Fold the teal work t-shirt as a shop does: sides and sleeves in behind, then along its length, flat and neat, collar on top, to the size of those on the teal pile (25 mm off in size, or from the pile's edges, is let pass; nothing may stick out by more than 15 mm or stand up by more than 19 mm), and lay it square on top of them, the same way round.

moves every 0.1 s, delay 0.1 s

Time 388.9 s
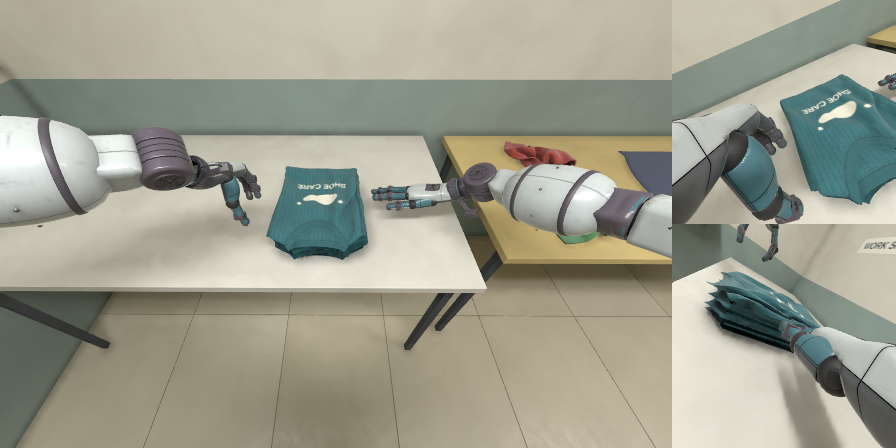C549 R555659395474596508412472540035t573628592i537677620m506690626e638570291 L439622371520598496497496400079t521492653i530392654m505392654e338538278 E500549

R500501500
hold
hold
R500494498
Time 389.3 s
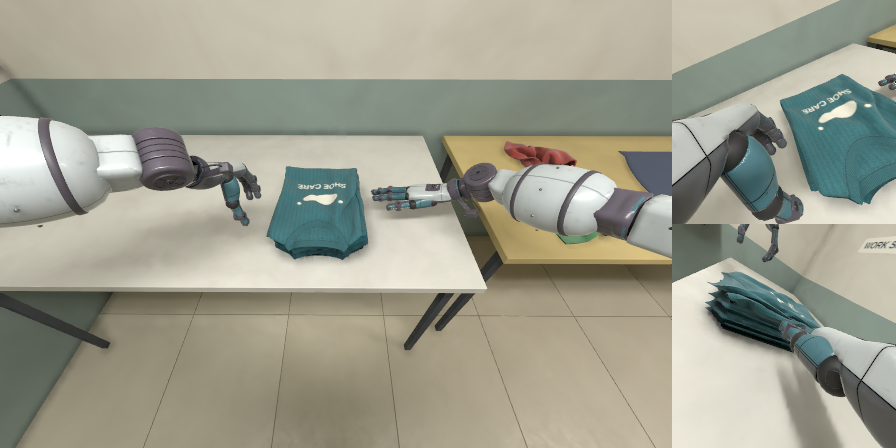C549 R555659395474596508412473540035t573628592i537677620m506690626e638570291 L439622371520598496497496400079t521492653i530392654m505392654e338538278 E500549

R499488497500500499500
R498486496
R497487495501500499500
R496488494e505487498
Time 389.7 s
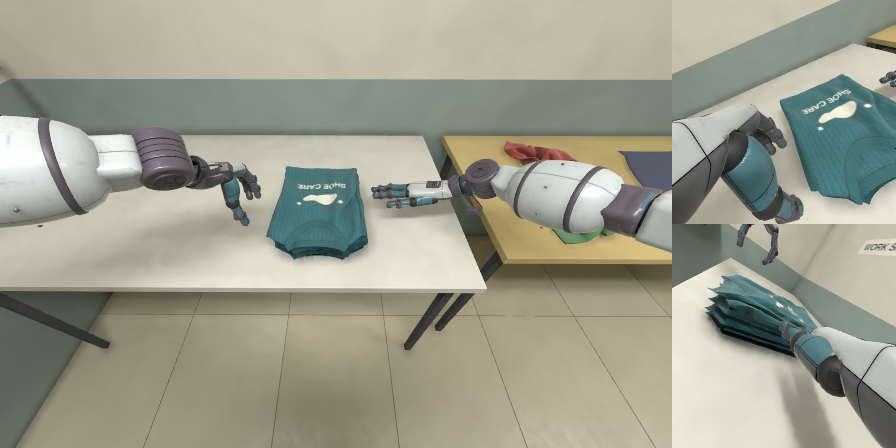C549 R554655394475596508412473540035t573628592i537677620m506690626e640566289 L439622371520598496497496400079t521492653i530392654m505392654e338538278 E500549

R495487494500499499500e504486499
R494489494500499498500
R493492493
R493493493501500499500
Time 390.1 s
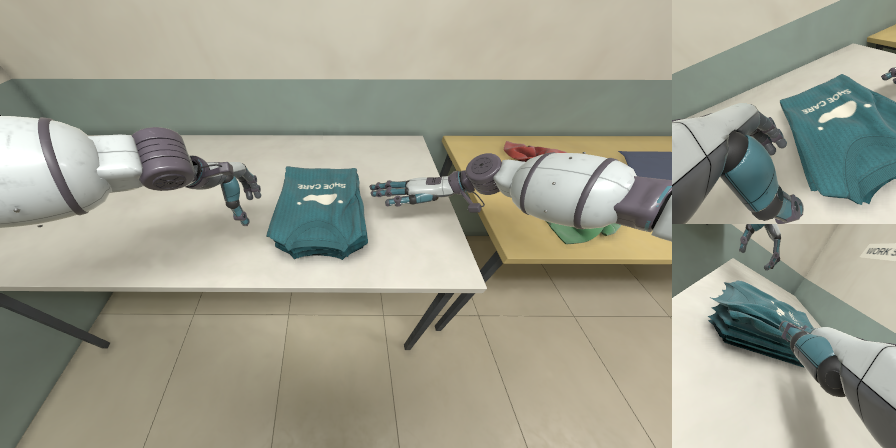C549 R552650391477597509411475539035t573628592i537677620m506690626e642561289 L439622371520598496497496400079t521492653i530392654m505392654e338538278 E500549

R492495492501500499500
R489496491500500499500
R485496490500499498500
R481497489501499498500
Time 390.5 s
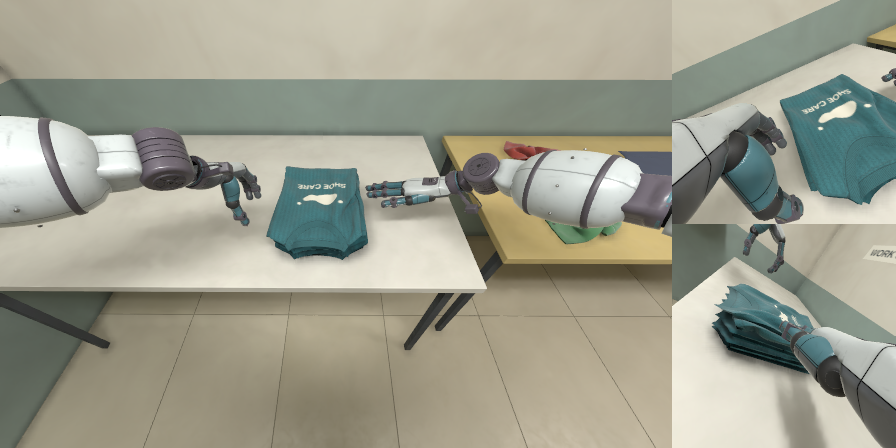C549 R548647388479597510411476539035t573628592i537677620m506690626e642558289 L439622371520598496497496400079t521492653i530392654m505392654e338538278 E500549

R479497488e498488505
R478497487501500499500
R477497487501500498500
R477498488501499498500
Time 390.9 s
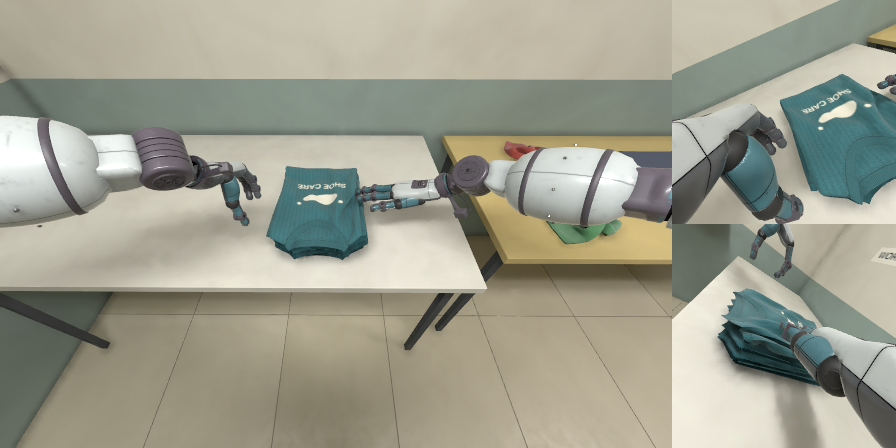C549 R538646382481598511410478538035t573628592i537677620m506690626e641552292 L439622370520598496497496400079t521492653i530392654m505392654e338538278 E500549

R478498489
R481500491
R484500493501500500500e493489508
R485503494
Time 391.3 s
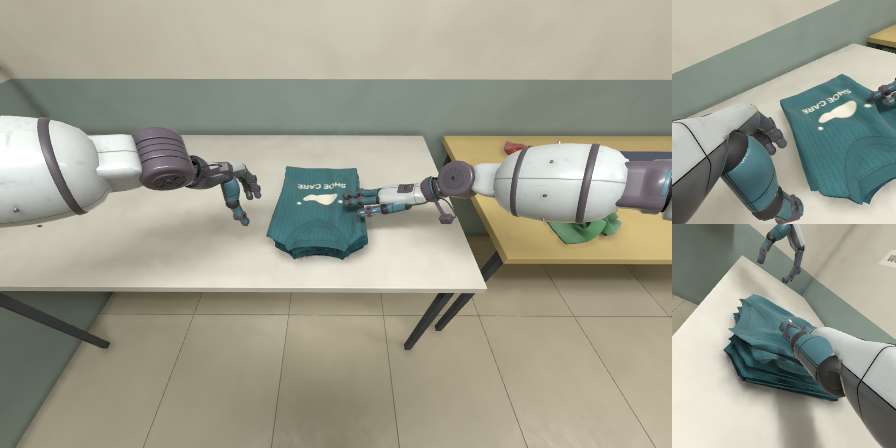C549 R530646378483598512409479537035t573628592i537677620m506690626e638548296 L439622370520598496497496400079t521492653i530392654m505392654e338538278 E500549

R486506495501499499500
R489511495501499499500
R491509497
R495511497
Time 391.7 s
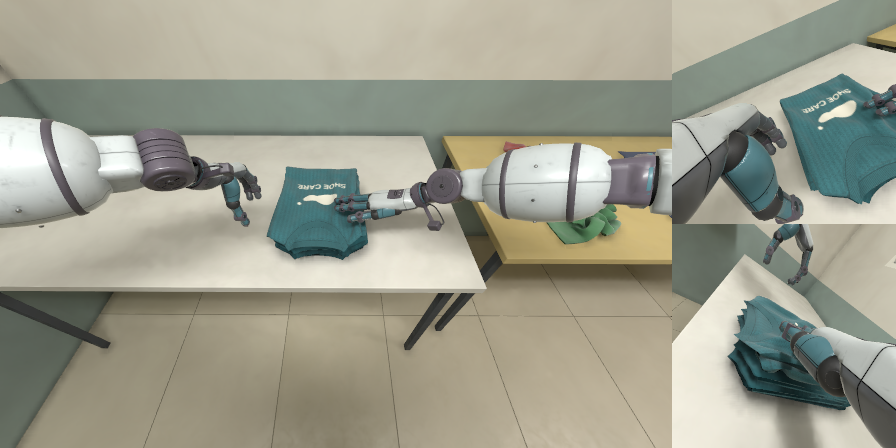C549 R524649376483598514409479536035t573628592i537677620m506690626e635547299 L439622371520598496497496400079t521492653i530392654m505392654e338538278 E500549

R498510498
R500509499
R501508499
R502506499
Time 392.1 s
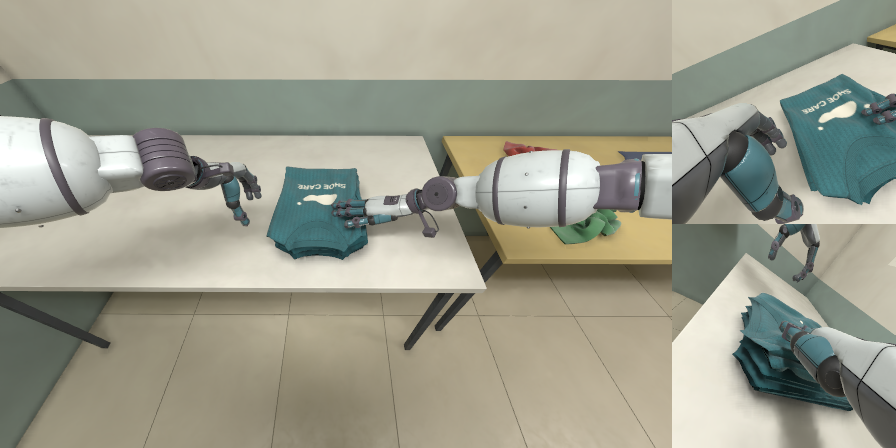C549 R523653376483598514409479536035t573628592i537677620m506690626e634550300 L439622371520598496497496400079t521492653i530392654m505392654e338538278 E500549

R504504499
R506501500
R509501500
R511500500
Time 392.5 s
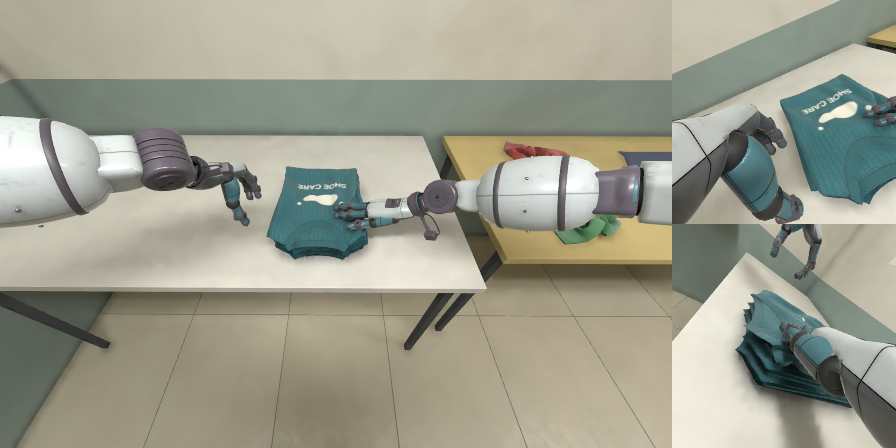C549 R525655375483598514409479536035t573628592i537677620m506690626e636552298 L439622371520598496497496400079t521492653i530392654m505392654e338538278 E500549

R512501499e507502493
R510501500
R509501500
R509501500
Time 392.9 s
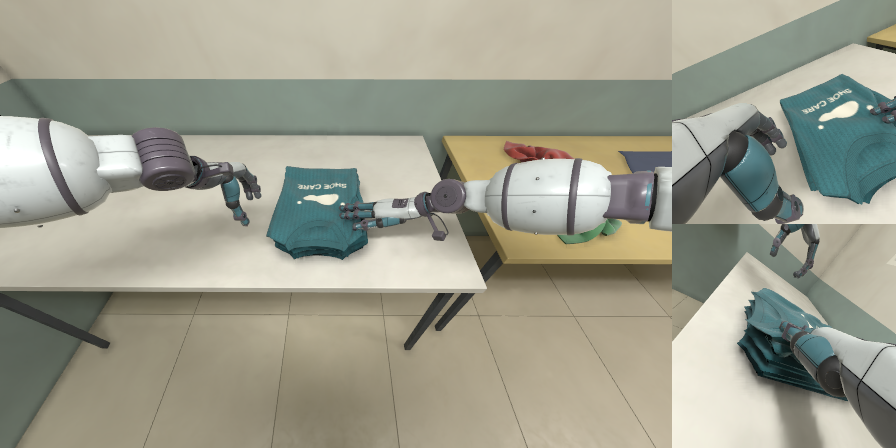C549 R530655375483598514409479536035t573628592i537677620m506690626e639553294 L439622370520598496497496400079t521492653i530392654m505392654e338538278 E500549

R509501500
R508502500
R508502500
R508501500
